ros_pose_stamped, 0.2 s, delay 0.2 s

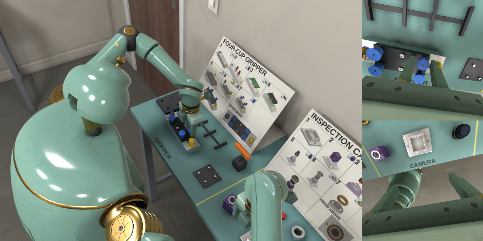R 375 -333 996, -1 0 -100, 0 -100 0, 110. L 481 146 869, 1 0 -100, -7 -100 0, 33. Base. Camera 30 -563 1828, 34 59 -73, 87 -50 0
right_pose: {position: {x: 0.3752, y: -0.3331, z: 0.9961}, orientation: {x: -1.000, y: 0.000, z: 0.007, w: 0.001}}
right_gripper: {position: 0.1100}
left_pose: {position: {x: 0.4812, y: 0.1464, z: 0.8691}, orientation: {x: 0.999, y: -0.033, z: 0.003, w: 0.000}}
left_gripper: {position: 0.0333}
base: {forward: 0.0000, left: 0.0000, turn_left: 0.000}

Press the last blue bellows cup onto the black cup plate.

left_pose: {position: {x: 0.4799, y: 0.1466, z: 0.8932}, orientation: {x: 0.999, y: -0.033, z: 0.002, w: 0.000}}
